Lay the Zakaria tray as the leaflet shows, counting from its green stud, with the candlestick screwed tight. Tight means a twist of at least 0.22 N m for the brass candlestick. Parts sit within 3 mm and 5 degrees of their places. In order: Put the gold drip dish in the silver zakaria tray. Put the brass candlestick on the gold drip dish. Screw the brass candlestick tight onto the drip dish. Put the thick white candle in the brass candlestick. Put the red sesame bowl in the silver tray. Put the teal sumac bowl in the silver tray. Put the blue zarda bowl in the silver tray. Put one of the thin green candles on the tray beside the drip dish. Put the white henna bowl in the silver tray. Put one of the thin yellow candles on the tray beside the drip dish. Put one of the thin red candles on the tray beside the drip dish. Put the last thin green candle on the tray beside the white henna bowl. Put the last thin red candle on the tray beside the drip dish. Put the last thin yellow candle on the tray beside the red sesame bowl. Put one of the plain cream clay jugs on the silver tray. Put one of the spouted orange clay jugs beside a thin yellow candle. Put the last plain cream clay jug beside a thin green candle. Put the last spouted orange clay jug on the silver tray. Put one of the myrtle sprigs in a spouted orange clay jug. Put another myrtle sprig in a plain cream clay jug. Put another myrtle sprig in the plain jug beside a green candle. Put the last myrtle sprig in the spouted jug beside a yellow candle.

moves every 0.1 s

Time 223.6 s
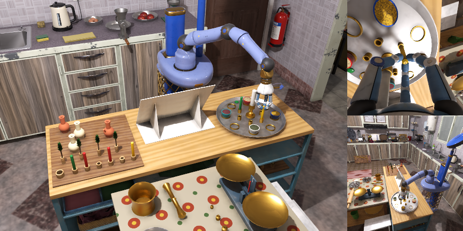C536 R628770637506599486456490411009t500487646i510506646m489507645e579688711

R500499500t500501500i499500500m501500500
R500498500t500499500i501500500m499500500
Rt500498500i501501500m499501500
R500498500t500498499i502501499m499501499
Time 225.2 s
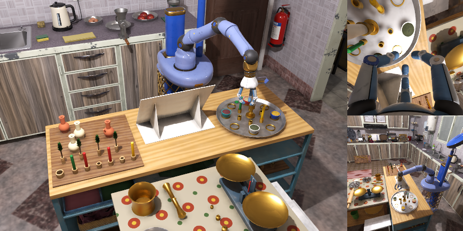C536 R598751620505599485451489414032t500476646i521512647m479512647e565676705

R458494476500503500500
R459495477500502500500
R461496479500502500500
R469497483
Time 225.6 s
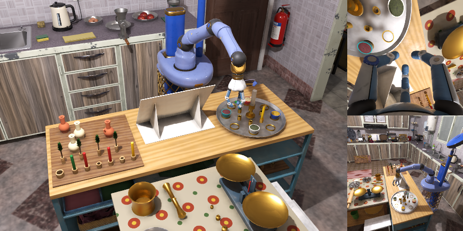C536 R580749611505599485448490416032t500476646i521512647m479512647e557676699

R477497487499502500500
R487498493
hold
hold
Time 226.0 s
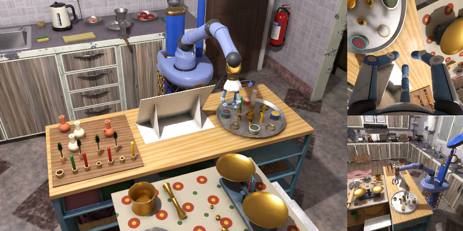C536 R576748608505599484446489416032t500476646i521512647m479512647e554676697

hold
hold
B500497500
B500491500
B500484500
